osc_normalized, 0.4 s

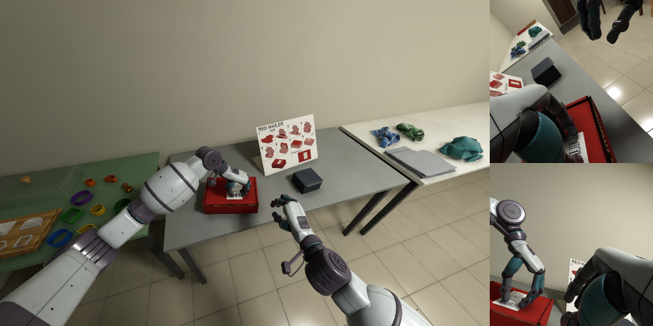R 502 -122 958, 63 34 -70, 75 -5 66, 16, tips 21 40 153, 30 75 155, 6 76 155. L 639 34 884, 0 6 -100, -23 97 6, 29, tips 21 -33 153, 30 -81 154, 6 -82 154. Base. Head 0 42. Camera 154 -1 1519, 74 0 -67, 0 -100 0

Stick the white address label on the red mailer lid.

[0.000, 0.000, 0.000, 0.000, 0.000, 0.000, 0.73, 0.000, 0.000, 0.000, 0.000, 0.000, 0.000, 0.000, 0.000, 0.000, -0.003, 0.032, 0.003, 0.000, 0.000, 0.000, 0.52, 0.000, 0.000, 0.000, -0.004, -0.008, 0.004, 0.000, 0.000, 0.000, 0.000, 0.000, 0.000, 0.000, 0.000]
